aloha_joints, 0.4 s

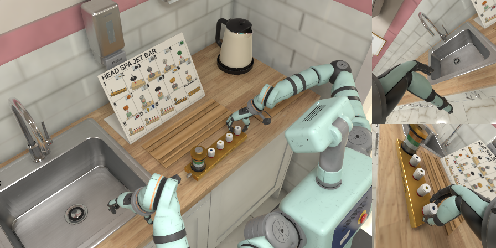R joints 100 72 -77 124 94 -65 61, 484 -107 52, -1 -1 -100, 78 62 -1, 33, tips 12 16 104, 20 61 105, 5 62 105. L joints 133 125 -76 114 137 -125 83, 356 478 272, 1 1 -100, -91 -42 -1, 81, tips 13 10 103, 18 -89 104, 3 -90 105. Torso joints 177. Base. Camera -88 690 1118, 50 -46 -73, -68 -73 -1
[2.316, 2.177, -1.331, 1.995, 2.385, -2.189, 1.456, 1.00, 0.013, 0.010, 0.103, 0.018, -0.089, 0.104, 0.003, -0.090, 0.105, 1.737, 1.258, -1.343, 2.166, 1.634, -1.130, 1.067, 0.41, 0.012, 0.016, 0.104, 0.020, 0.061, 0.105, 0.005, 0.062, 0.105, 0.177, 0.000, 0.000, 0.000]

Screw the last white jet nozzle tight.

[2.316, 2.176, -1.331, 1.995, 2.384, -2.189, 1.456, 1.00, 0.013, 0.010, 0.103, 0.018, -0.089, 0.104, 0.003, -0.090, 0.105, 1.580, 1.178, -1.167, 1.860, 2.336, -1.219, -0.220, 0.42, 0.013, 0.016, 0.104, 0.020, 0.061, 0.105, 0.006, 0.062, 0.105, 0.177, 0.000, 0.000, 0.000]
